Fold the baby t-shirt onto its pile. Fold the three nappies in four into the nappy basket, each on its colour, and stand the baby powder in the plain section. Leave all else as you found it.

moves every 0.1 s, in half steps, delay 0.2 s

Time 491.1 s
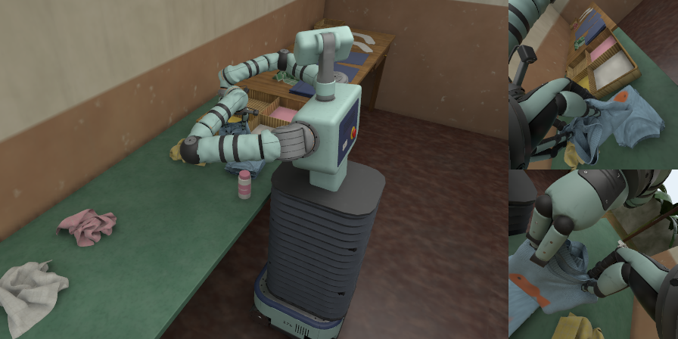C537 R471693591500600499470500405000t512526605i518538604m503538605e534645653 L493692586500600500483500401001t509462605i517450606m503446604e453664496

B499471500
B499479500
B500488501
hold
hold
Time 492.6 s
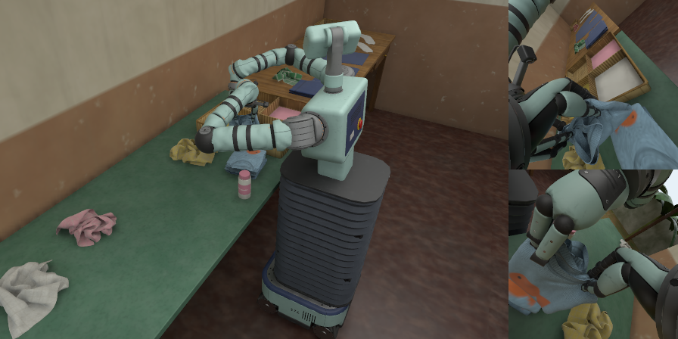C537 R479693605500600500471500404000t512526605i518538604m503538605e544645670 L501692600500600500483500401001t509462605i517450606m503446604e463664513

R523498513 L520500514
R528500519 L528504519
R530504523 L531506521502498501500
R528508519 L528510519
R521510515501498498500 L523514513
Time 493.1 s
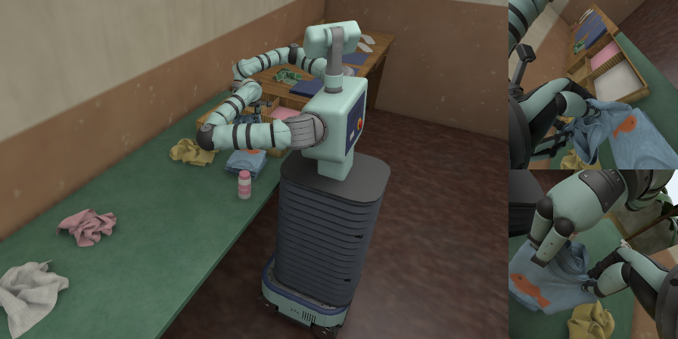C537 R484694608500600500471500404000t512526605i518538604m503538605e547645672 L505693603500600500483500401001t509462605i517450606m503446604e463664518

R513514506 L513516506
R504518501 L506520499
R501524498 L502526494
R499528497 L501528496
R501524496 L502524497
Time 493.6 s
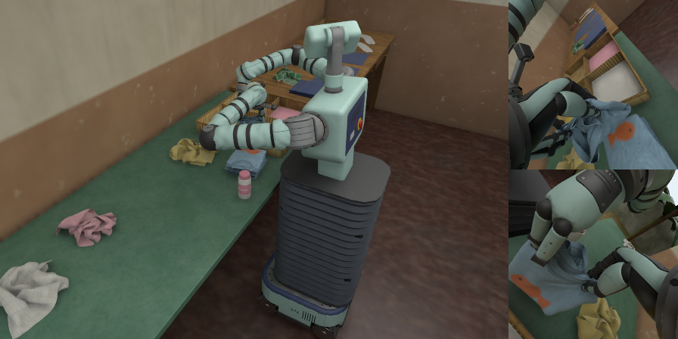C537 R487699611501600500472501404000t512526605i518538604m503538605e551647676 L509699606500600501484500401001t509462605i517450606m503446604e465668522

R502518494 L502518497
R502508497
L501500498
hold
hold
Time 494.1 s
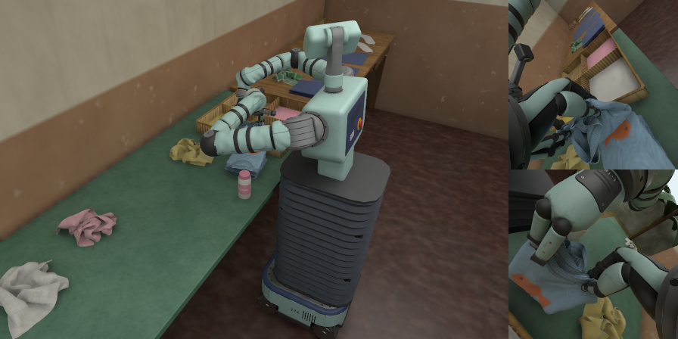C537 R487704611501600501472501404000t512526605i518538604m503538605e550651675 L509704606500600501484501401001t509462605i517450606m503446604e466673521

hold
hold
R501498498 L502498497
hold
hold
